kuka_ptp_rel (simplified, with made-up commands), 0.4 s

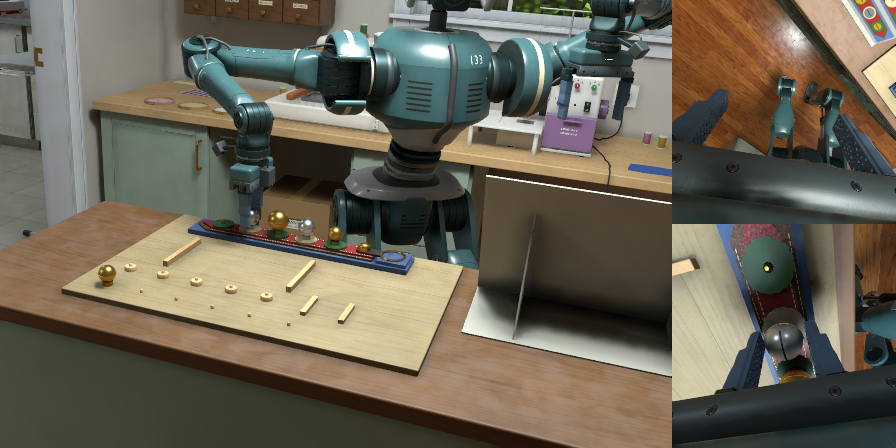R joints 86 118 -104 137 -102 77 -38, 201 -431 58, 0 0 -100, -85 53 0, 43. L joints -33 133 59 113 129 -90 56, 364 204 322, 0 0 -100, 0 -100 0, 110. Torso joints 380. Base. Camera 1588 -613 581, -90 24 -35, 23 97 6

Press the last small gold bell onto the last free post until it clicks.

R: PTP_REL {A1 2.42, A2 1.04, A3 2.76, A4 0.74, A5 2.84, A6 4.23, A7 -0.81}
